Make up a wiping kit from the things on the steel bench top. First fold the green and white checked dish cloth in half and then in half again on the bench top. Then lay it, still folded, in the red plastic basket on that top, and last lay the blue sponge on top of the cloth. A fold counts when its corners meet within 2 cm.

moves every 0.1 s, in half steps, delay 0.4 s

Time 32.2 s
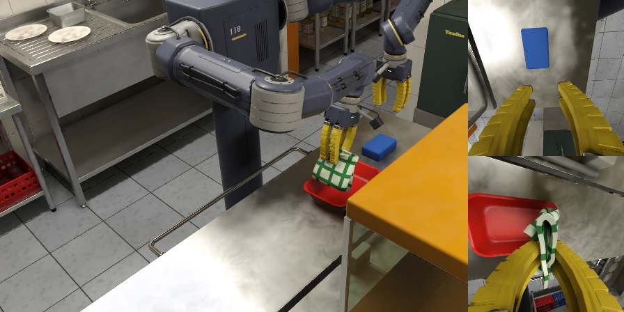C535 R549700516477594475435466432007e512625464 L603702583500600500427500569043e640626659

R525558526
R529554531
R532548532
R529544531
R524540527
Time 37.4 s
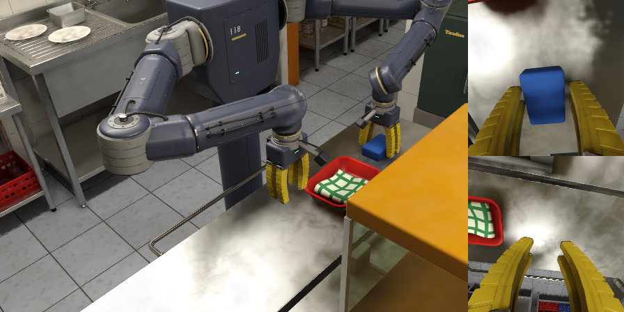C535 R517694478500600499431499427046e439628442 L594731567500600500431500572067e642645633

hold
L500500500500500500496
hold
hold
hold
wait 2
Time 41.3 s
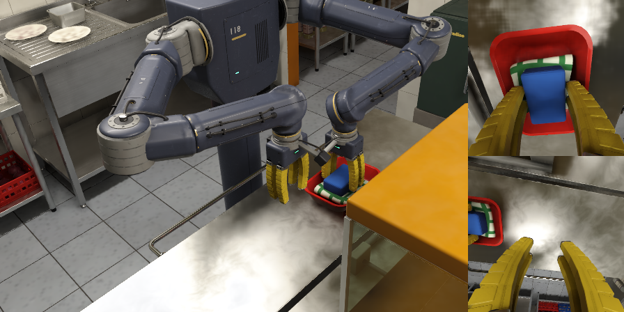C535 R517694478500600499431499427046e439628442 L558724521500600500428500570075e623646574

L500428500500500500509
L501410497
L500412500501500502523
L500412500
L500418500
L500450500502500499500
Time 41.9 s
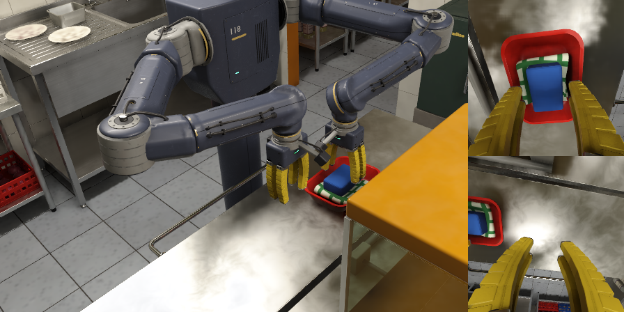C535 R517694478500600499431499427046e439628442 L558712521500600499428501570077e624638574

L500482500
hold
hold
hold
hold
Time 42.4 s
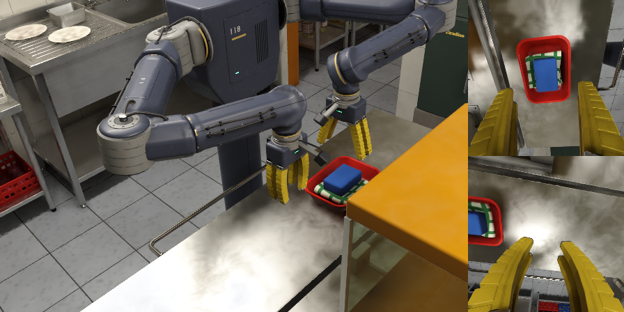C535 R517694478500600499431499427046e439628442 L557696521500600500428500570101e625626574

hold
hold
hold
hold
hold
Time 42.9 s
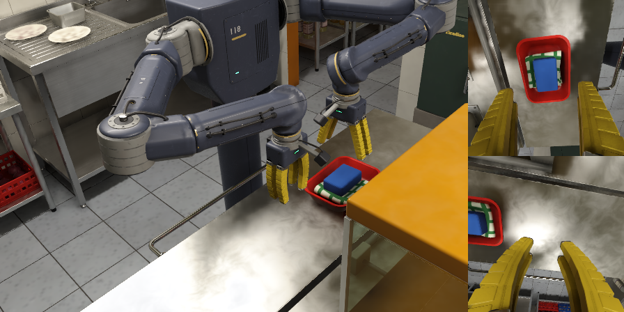C535 R517694478500600499431499427046e439628442 L558696521500600500428500570101e624626574

hold
hold
hold
hold
hold
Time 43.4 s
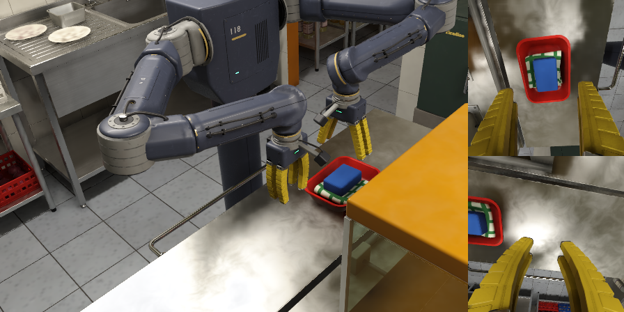C535 R517694478500600499431499427046e439628442 L558696521500600500428500570101e624626574

done
